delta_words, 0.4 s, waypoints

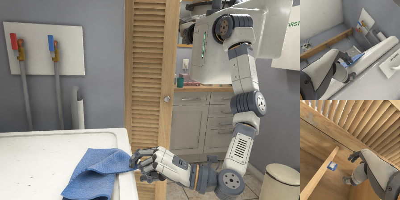R -143 86 1127, -98 12 -16, 16 1 -99, 59, tips 15 10 124, 24 84 126, 6 83 125, -10 40 66, -22 39 59. L -15 317 432, -79 56 23, 54 83 -16, 33, tips 15 -23 124, 24 -71 125, 6 -72 126, -10 -40 66, -21 -39 60. Camera 1256, 1 26 96, 100 -4 0

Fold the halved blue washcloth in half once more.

R right 0 open 1t500499500i500500500m500500500r500500500l500500500 L left 3 up 4 away 1 tipaway 0 close 12t500495500i500508500m500508500r500500500l500500499
